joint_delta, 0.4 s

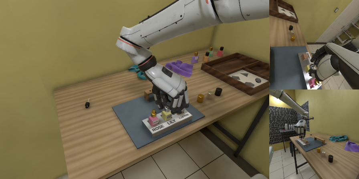R joints -17 18 100 -56 117 115, 489 41 91, 0 0 -100, -70 -71 0, 29, tips 21 41 176, 34 92 178, 9 92 178, -14 57 94, -31 56 84. Torso joints 417. Camera 112 348 513, 75 -33 -58, -42 -91 -3

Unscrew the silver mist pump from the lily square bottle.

R500500500500500500493t500503500i500496500m500496500r500500500l500499499
